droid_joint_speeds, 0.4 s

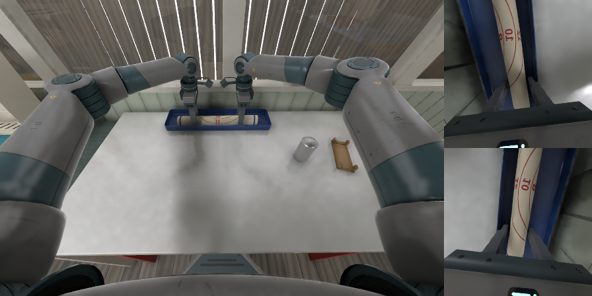R joints 96 16 -103 67 -81 82 -41, 735 -90 866, 0 0 -100, 100 1 0, 58. L joints 91 22 -92 71 91 -88 -40, 730 134 866, 0 0 -100, -100 -1 0, 58. Torso joints 618. Base. Head 0 49. Camera 135 0 1340, 66 0 -76, 0 -100 0

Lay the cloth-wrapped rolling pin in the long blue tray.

[0.01, 0.00, 0.00, -0.01, 0.01, 0.01, -0.01, 0.55, 0.01, 0.01, 0.01, 0.01, 0.01, -0.01, 0.01, 0.55, 0.000, 0.000, 0.000, 0.000, 0.00, 0.00]
